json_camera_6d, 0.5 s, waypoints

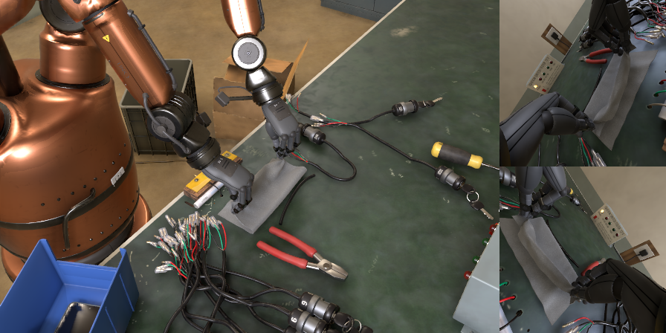R -20 67 964, 6 73 68, 92 22 -32, 0, tips 14 34 106, 20 44 106, 3 39 106, -11 38 103. L 65 -27 1058, 6 73 68, -60 -51 61, 0, tips 13 -35 106, 15 -42 105, 6 -38 105, -11 -38 102. Camera 755, -5 -72 -69
{"right": {"position": [-0.020, 0.067, 0.964], "rotation": [0.384, -0.644, 0.661, 0.921, 0.217, -0.323], "gripper": 0.000, "thumb": [0.014, 0.034, 0.106], "index": [0.020, 0.044, 0.106], "middle": [0.003, 0.039, 0.106], "ring": [-0.011, 0.038, 0.103]}, "left": {"position": [0.065, -0.027, 1.058], "rotation": [-0.795, 0.447, -0.411, -0.604, -0.514, 0.609], "gripper": 0.000, "thumb": [0.013, -0.035, 0.106], "index": [0.015, -0.042, 0.105], "middle": [0.006, -0.038, 0.105], "ring": [-0.011, -0.038, 0.102]}}

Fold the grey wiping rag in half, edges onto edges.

{"right": {"position": [-0.029, 0.077, 0.982], "rotation": [0.384, -0.644, 0.661, 0.921, 0.217, -0.323], "gripper": 0.000, "thumb": [0.015, 0.055, 0.097], "index": [0.017, 0.032, 0.102], "middle": [0.004, 0.032, 0.103], "ring": [-0.011, 0.038, 0.103]}, "left": {"position": [0.056, -0.021, 1.077], "rotation": [-0.795, 0.447, -0.411, -0.604, -0.514, 0.609], "gripper": 0.000, "thumb": [0.015, -0.057, 0.097], "index": [0.016, -0.030, 0.101], "middle": [0.004, -0.033, 0.102], "ring": [-0.011, -0.038, 0.102]}}
